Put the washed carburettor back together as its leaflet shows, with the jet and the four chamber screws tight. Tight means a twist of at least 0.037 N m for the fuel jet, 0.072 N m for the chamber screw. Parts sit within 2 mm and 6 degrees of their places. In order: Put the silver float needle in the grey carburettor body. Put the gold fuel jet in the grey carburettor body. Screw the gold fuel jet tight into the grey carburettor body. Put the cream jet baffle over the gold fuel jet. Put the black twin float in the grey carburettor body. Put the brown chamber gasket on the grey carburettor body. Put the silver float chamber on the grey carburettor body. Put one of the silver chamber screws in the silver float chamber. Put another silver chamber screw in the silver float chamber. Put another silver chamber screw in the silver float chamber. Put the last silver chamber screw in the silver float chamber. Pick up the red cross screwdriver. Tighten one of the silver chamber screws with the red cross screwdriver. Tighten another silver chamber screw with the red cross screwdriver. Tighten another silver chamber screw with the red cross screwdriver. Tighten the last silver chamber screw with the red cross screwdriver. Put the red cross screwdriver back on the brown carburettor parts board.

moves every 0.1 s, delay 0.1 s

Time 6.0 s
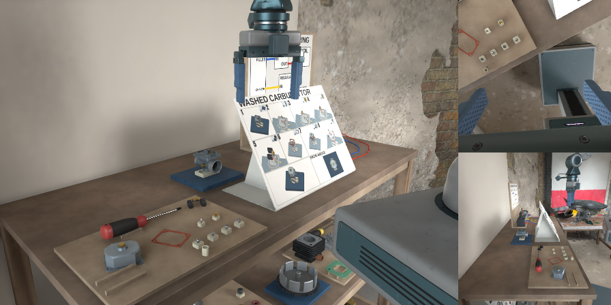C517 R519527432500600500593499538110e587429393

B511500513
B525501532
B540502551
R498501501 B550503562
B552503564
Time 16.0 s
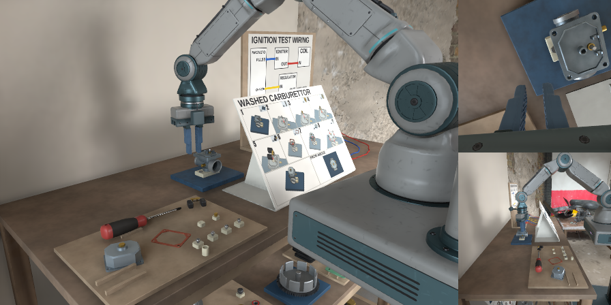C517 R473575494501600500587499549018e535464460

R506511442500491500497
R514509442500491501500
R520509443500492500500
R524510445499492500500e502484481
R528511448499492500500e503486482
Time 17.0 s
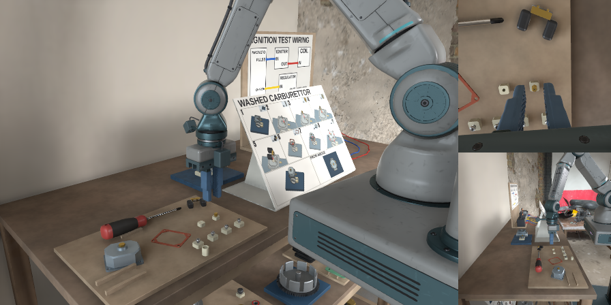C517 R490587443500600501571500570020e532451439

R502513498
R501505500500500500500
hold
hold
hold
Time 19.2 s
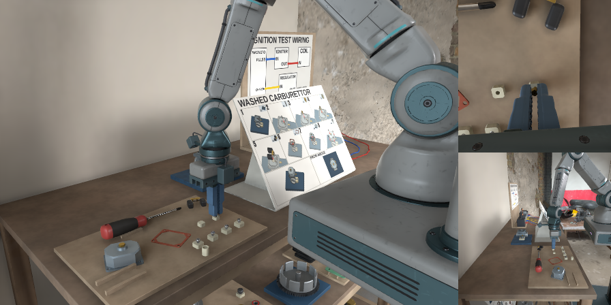C517 R491594441500600501572499570006e526455439

R491464505500498500500
R484468510500487500500
R478477515500474500500
R469485524499463500500
R462489532500458500500
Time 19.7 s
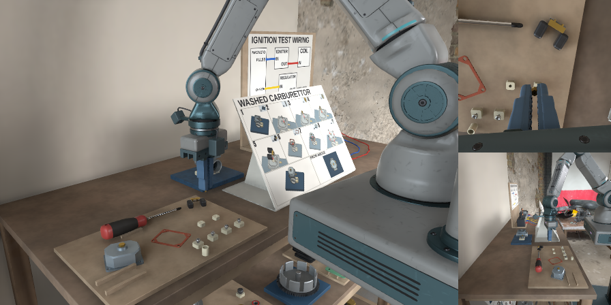C517 R484580446500600501553499585006e535450441

R461492537500456500500
R464494538500456500500
R470494541500456500500e501529535
R477493544500456501500
R486493547500455501500
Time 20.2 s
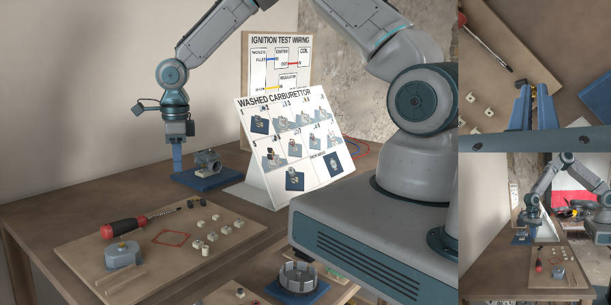C517 R466575465500600500479500598006e535462457

R494495548500455501500
R504495549501455501500
R512495550501456501500
R520494550500456500500
R526495549500456500500
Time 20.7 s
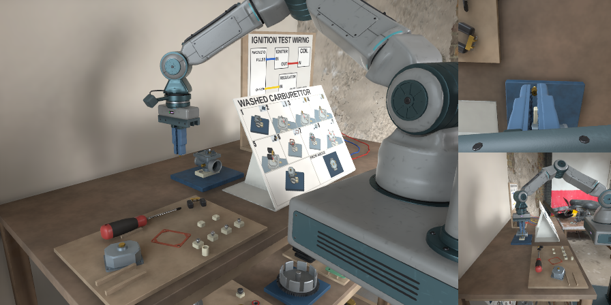C517 R466572489499600500416499555006e542473472

R530498545500456500500e532514523
R532499539501458500500e532513520
R527500531500464500500
R519500523500472500500
R511505513500483500500
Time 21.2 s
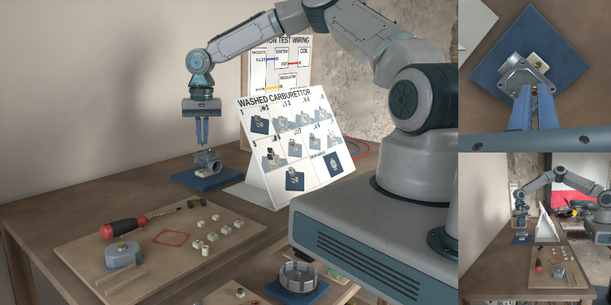C517 R480571509500600499401499488006e557480483

R506508506
R503507501500498500500
hold
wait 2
R500500500
R499502500
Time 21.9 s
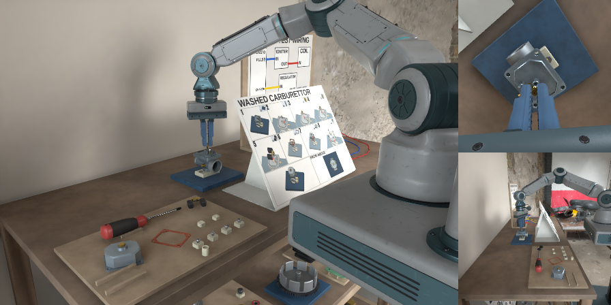C517 R482574511500600499403499477006e559482484

R499504501
R499506500
R500505500
R500505499
R500500500
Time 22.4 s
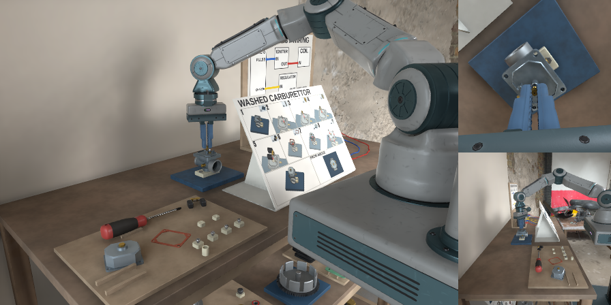C517 R482576511500600499403499477006e559483485

hold
hold
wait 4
R500499500
R500498500
R500499500
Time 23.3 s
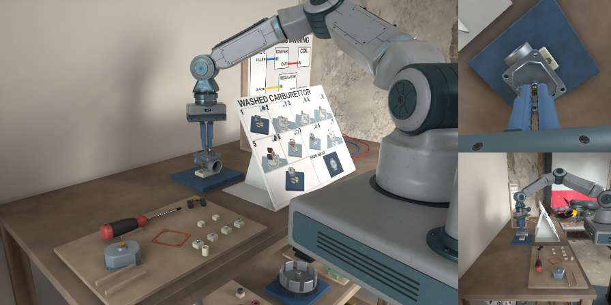C517 R482576511500600499403499477006e559483485

R500502500
R500504500
R499504500
R500500500
hold
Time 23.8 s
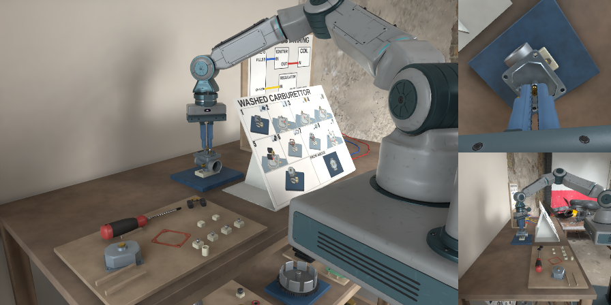C517 R482576511500600499403499477006e558483485

hold
hold
hold
R500498501
R500500501500509500500
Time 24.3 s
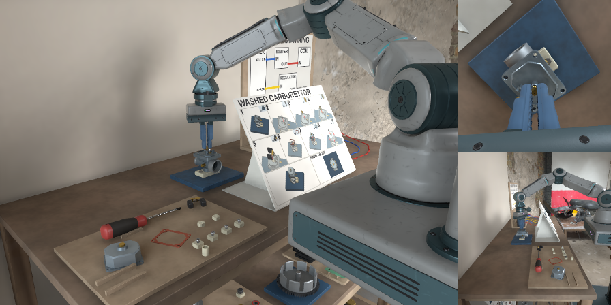C517 R482576511500600499403499477006e558483485

R500500500500531500500
R501501499500552500500
R500501499500561500500
R500501499500562499500e489489490
R500499500500562499500
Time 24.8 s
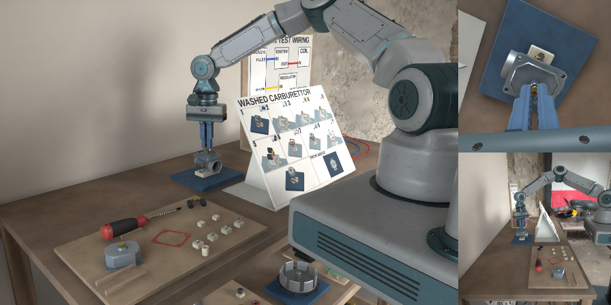C517 R482576512499600500411499546006e554478481

R500499500500562500500
R500499500501562500500
R500500499500562500500
R500500499500562500500e488491489
R500500499500562500500
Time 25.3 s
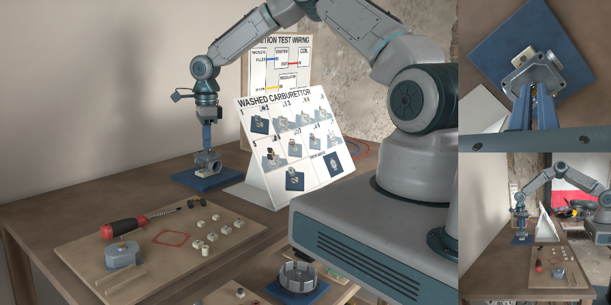C517 R482576512500600501489499599006e549473475

R501500499500562500500
R500500499500562500500
R500500499500562500500
R499500499500562500500
R500500500500562500500
